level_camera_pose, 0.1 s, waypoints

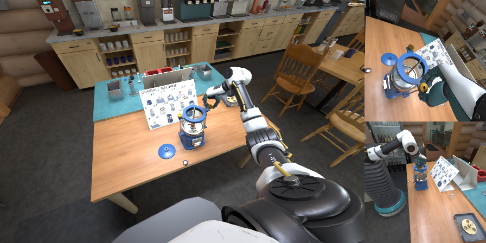R 159 525 589, -1 100 -1, -92 0 40, 18, tips 15 30 124, 25 64 125, 6 64 125, -10 43 56, -22 42 51. Base. Head -25 48. Camera 839, 0 74 67, 100 0 0
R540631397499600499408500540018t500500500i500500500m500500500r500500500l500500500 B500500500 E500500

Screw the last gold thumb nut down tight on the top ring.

R538632402499600500404499526004t502517495i498490497m500494498l501499501 B500501500 E501500
